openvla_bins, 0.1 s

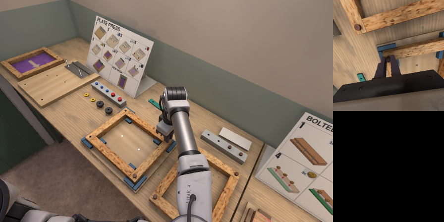R 8 108 683, -8 67 74, -61 55 -56, 13. Base. Camera 644, 8 -66 -74

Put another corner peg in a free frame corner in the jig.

128 128 128 128 128 128 0 128 128 128
